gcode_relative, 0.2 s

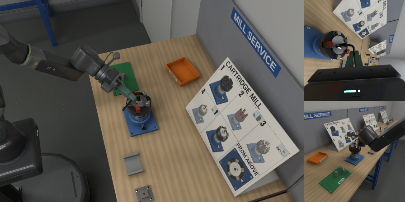R 591 -86 188, 57 -65 -49, 21 -46 86, 5. Camera 462 -712 1025, 19 56 -80, 95 -32 0

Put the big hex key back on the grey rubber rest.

G91 G1 X2.2 Y2.1 Z5.1 A-2.6 B3.9 C-0.1 S0.0
